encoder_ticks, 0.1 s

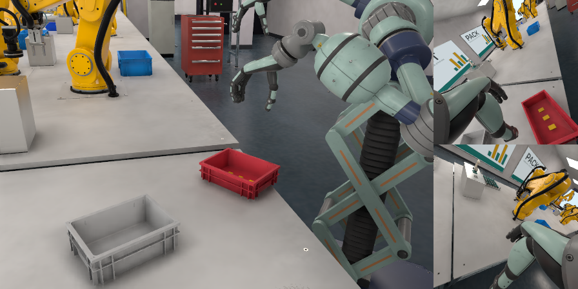R joints 112 7 -87 99 -106 93 -89, 496 89 419, 0 0 -100, 100 0 0, 96, tips 15 -12 123, 21 106 124, 4 106 125, -13 107 122. L joints -43 49 68 138 78 -78 3, 317 461 287, 11 -1 -99, -99 10 -11, 63, tips 15 -8 124, 21 -86 126, 4 -86 125, -12 -86 122. Torso joints 380. Camera -2 1288 549, 42 -82 -40, -88 -47 3
3317,2130,1057,3176,844,3110,1036,96,15,-12,123,21,106,124,4,106,125,-13,107,122,1554,2601,2823,3620,2932,1163,2088,63,15,-8,124,21,-86,126,4,-86,125,-12,-86,122,380

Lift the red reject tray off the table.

3316,2130,1056,3176,844,3109,1036,96,15,-12,123,21,106,124,4,106,125,-13,107,122,1530,2489,2748,3635,2896,1269,1963,44,16,-26,122,21,-76,125,4,-80,124,-12,-84,122,380
